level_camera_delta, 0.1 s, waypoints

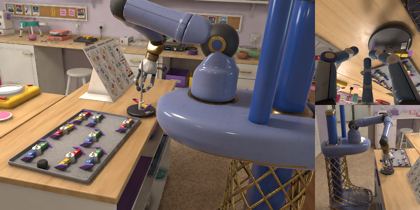R -59 414 1209, -28 96 0, 2 0 -100, 20, tips 0 -30 147, 10 6 147, -10 6 147. Base. Camera 1270, 2 38 93, 100 -4 0

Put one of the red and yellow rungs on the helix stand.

R497503504499448501501t500500500i500500500m500501501 B500500500
